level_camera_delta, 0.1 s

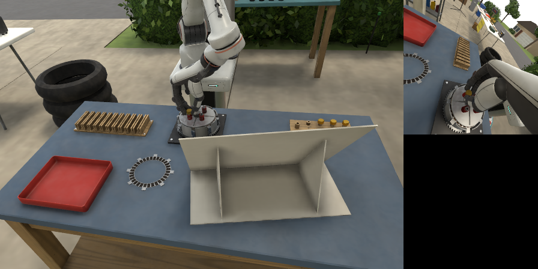R -79 533 785, -1 100 0, -85 -1 53, 11, tips 21 50 176, 34 83 178, 9 80 178, -15 60 80, -31 59 73. Base. Camera 636, -4 64 77, 100 7 0

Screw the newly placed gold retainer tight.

R499499498501554500489t501511497i499496498m500493497r500500500l501500500 B500500500
